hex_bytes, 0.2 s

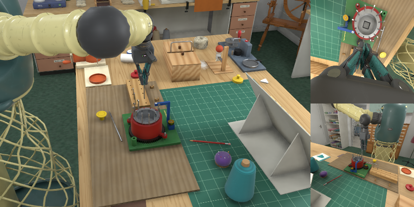R -46 665 1100, 0 100 0, -98 0 -22, 2. Base. Camera 919, 0 58 81, 100 0 0

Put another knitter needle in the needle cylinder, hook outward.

8117FC86E800800800FFF800800800
